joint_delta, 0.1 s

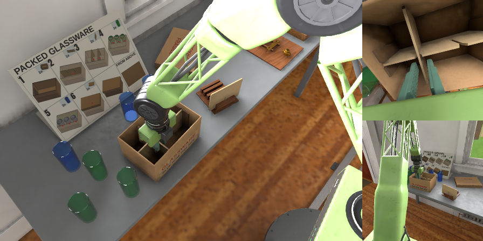R joints -17 32 118 0 30 21, 708 204 85, 0 0 -100, -6 -100 0, 22. Torso joints 555. Base. Camera 390 540 907, 32 -46 -83, -81 -59 1

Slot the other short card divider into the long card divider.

R500477489500533498500 B500500500
